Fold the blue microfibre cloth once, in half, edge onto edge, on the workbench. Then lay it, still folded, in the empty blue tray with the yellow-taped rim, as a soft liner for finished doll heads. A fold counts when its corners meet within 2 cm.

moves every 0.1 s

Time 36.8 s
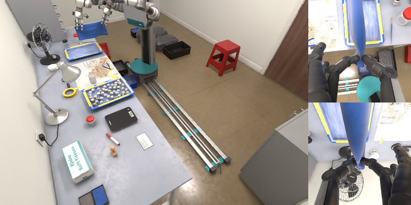C546 R304688706465591477555500417002t500488644i523577645m500508645r477577645e334653803 L364689738450585483468500595003t500513645i523423646m500493644r477422646e469639714

hold
hold
hold
hold
R485510491497499504500 L485510490500504501500
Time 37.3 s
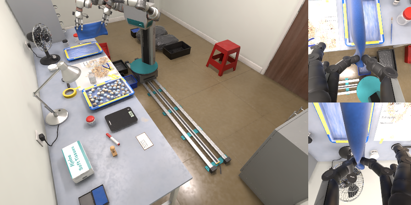C546 R304688706465591477555500417002t500488644i523577645m500508645r477577645e334653803 L364689738450585483468500595003t500513645i523423646m500493644r477422646e469639714

R470521481494498508500 L470520479499508502500
R464528477494498509500t500512495m500485493 L464526474499510503500t500487494m500513494
R466528478494498509500t500514494m500481491 L466526476499509503500t500485493m500517492
R471525482494497508500t500516492m500478488 L471524480499508503500t500482492m500520490
R474523484494497508500t500519491m500475486e498518495 L475523483499507503500t500480490m500523488
